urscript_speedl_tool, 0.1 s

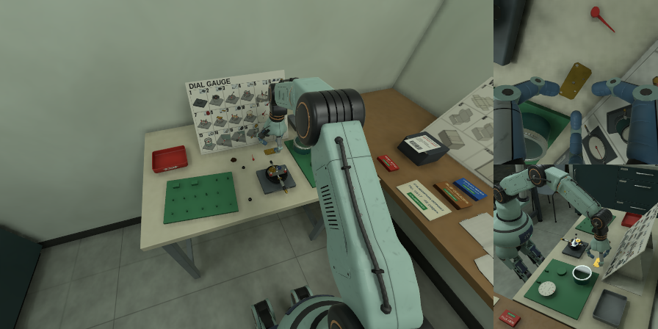R 116 619 631, 0 100 0, -29 0 96, 50, tips 0 -33 134, 29 16 134, -28 17 134. Base. Head -17 50. Camera 649, 0 77 64, 100 0 0

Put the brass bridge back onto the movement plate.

speedl(in_tool([0.000, 0.001, 0.025, 0.00, 0.00, 0.00]), a=5)
rq_move(166)
set_thumb([0.000, 0.000, 0.000])
set_index([0.000, 0.000, 0.000])
set_middle([0.000, 0.000, 0.000])
set_base([0.000, 0.000, 0.00])
set_head([0.00, 0.00])
